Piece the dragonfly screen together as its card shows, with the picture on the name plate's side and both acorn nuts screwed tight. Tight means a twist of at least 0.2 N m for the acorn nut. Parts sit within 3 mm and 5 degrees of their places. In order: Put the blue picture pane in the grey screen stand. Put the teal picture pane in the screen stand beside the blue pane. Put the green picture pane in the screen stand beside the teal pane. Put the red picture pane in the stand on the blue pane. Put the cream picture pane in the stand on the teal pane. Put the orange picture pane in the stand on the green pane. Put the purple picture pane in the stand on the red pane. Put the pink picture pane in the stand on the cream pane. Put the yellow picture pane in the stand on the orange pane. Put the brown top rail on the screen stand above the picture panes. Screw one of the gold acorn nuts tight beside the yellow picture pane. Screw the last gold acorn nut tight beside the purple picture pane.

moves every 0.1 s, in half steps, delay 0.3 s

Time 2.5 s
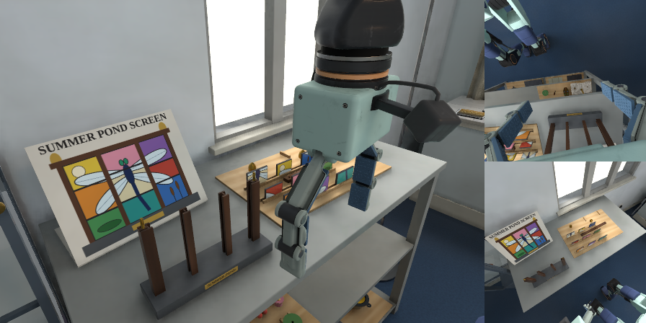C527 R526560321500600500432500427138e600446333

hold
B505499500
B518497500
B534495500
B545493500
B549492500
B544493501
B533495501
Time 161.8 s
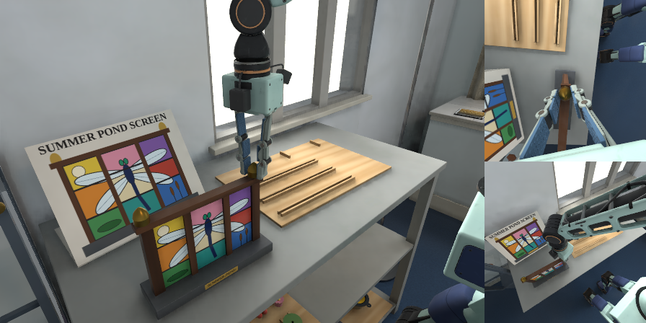C527 R505571387500600500577500436026e578454379

R504500501501618498500
R504500501501618498500
R503500500501620498500
R503500500501618498500
R503500500501620498500
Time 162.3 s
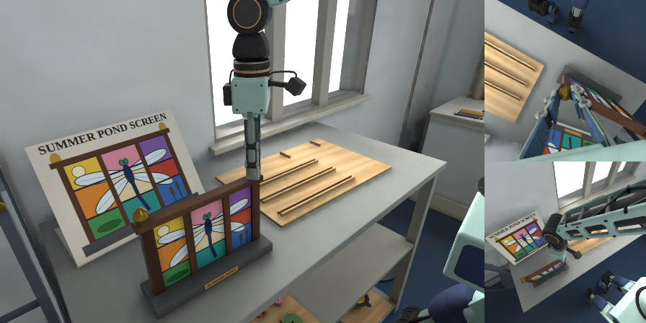C527 R504571387500600499476499403026e576452372

R503500500501620498500e494496485
R503500500501620498500
R503500500500620500500
R501500498500618500500
R501500498501618498500
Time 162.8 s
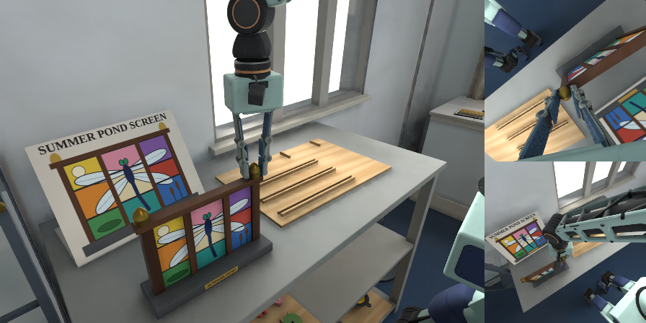C527 R505571387499600500402499479026e574451366

R501500498501620498500
R500500500500620500500
R500500500502618501500
R500500500503612500500
R500500500501570498500
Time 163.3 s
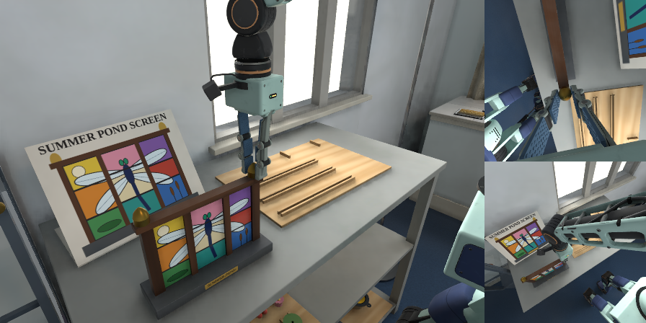C527 R505571387500600500439500579026e572451360

R500500500500524500500
hold
hold
hold
hold
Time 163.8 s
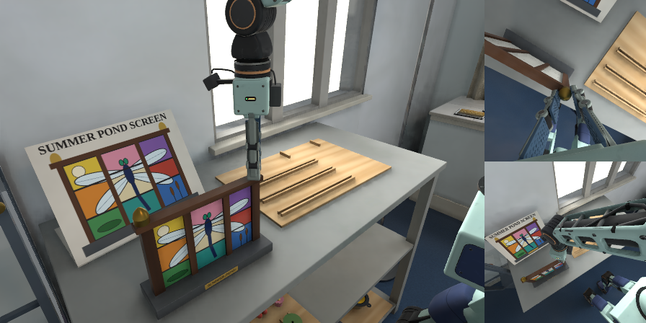C527 R505571387500600500511500599026e570451356

R502500501
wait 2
R502500501500454500515
R502500501500408500509
R500500500500390500500
R498500499500390500500
R500500500498388499500
R500500500498390499500
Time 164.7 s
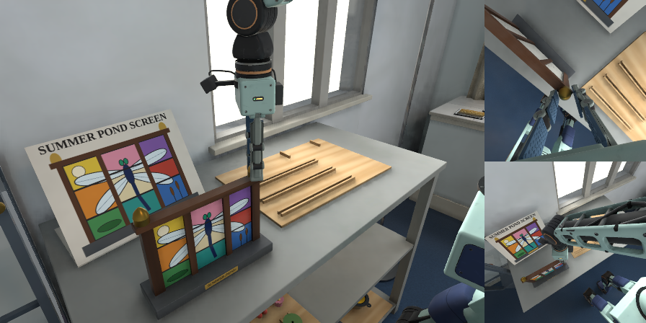C527 R505571387500600500477500597036e571451358

R500500500499390502500
R500500500499390502500
R502500501500388500500
R500500500498392499500
R498500499498392499500
